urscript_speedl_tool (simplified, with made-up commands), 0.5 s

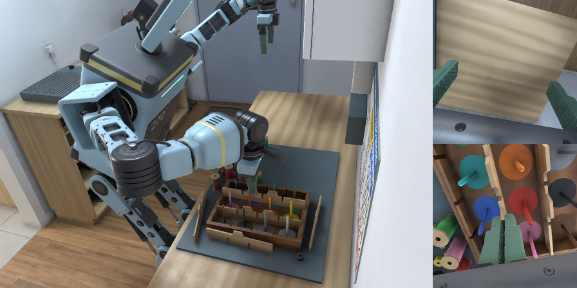R 40 667 771, -1 100 1, -34 1 -94, 3. L 152 442 1326, 0 100 0, 33 0 94, 110. Base. Camera 751, -5 55 83, 100 9 0

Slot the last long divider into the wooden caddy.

right: speedl(in_tool([0.000, 0.000, 0.026, 0.00, 0.00, 0.00]), a=5)
right: rq_move(254)
left: speedl(in_tool([0.000, 0.000, 0.000, 0.00, 0.00, 0.00]), a=5)
left: rq_move(0)
set_base([0.000, 0.000, 0.000])
